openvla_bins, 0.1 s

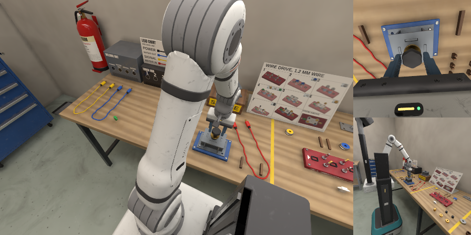R 186 64 735, 0 66 75, -91 -30 27, 48. Base. Head -64 48. Camera 720, 0 -67 -75

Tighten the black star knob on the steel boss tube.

128 128 128 128 128 128 131 128 128 128 128 128
